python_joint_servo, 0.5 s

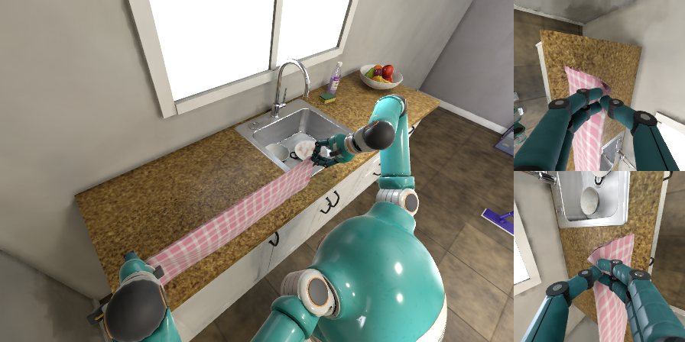R joints 160 61 -60 123 111 -108 -80, 351 -75 1176, 61 1 -79, -79 0 -61, 0, tips 0 -6 146, 12 4 146, -12 3 147. L joints 142 131 -59 103 -72 105 9, 349 524 1178, 62 -1 -79, 79 -1 62, 0, tips 0 9 144, 12 -3 146, -12 -2 146. Torso joints 356. Camera 60 464 1722, 49 -45 -74, -64 -77 5
right.servo_j([2.801, 1.065, -1.040, 2.141, 1.938, -1.892, -1.394])
right.gripper.move(0.000)
right.move_thumb(0.000, -0.006, 0.146)
right.move_index(0.012, 0.004, 0.146)
right.move_middle(-0.012, 0.003, 0.147)
left.servo_j([2.475, 2.287, -1.029, 1.790, -1.263, 1.832, 0.159])
left.gripper.move(0.000)
left.move_thumb(0.000, 0.009, 0.144)
left.move_index(0.012, -0.003, 0.146)
left.move_middle(-0.012, -0.002, 0.146)
torso.move(0.356)

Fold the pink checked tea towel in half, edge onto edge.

right.move_thumb(0.000, 0.023, 0.127)
right.move_index(0.012, -0.018, 0.134)
right.move_middle(-0.012, -0.021, 0.133)
left.servo_j([2.475, 2.288, -1.028, 1.791, -1.263, 1.832, 0.159])
left.move_thumb(0.000, -0.019, 0.128)
left.move_index(0.012, 0.017, 0.134)
left.move_middle(-0.012, 0.020, 0.133)
